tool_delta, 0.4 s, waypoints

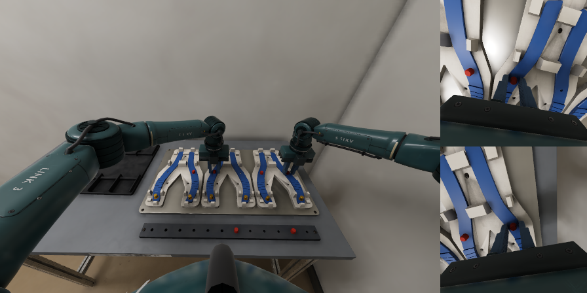R 286 460 417, 0 100 0, 100 0 -2, 23. L -24 460 423, -1 100 0, 100 1 -1, 23. Base. Camera 1363, 0 62 79, 100 0 0

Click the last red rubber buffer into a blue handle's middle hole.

R500500491499501500500 L500500491500501501501 B500500500
